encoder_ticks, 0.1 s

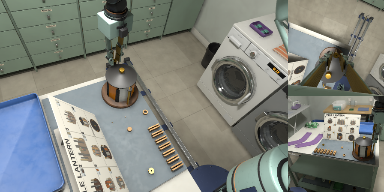R joints 65 48 77 0 55 -168, 425 -837 1012, 0 0 -100, -97 -23 0, 31. Torso joints 155. Camera 712 -229 1686, -38 -43 -82, -87 48 15
2784,2597,2919,2048,2678,139,31,155

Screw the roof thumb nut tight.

2784,2598,2919,2048,2677,144,18,155
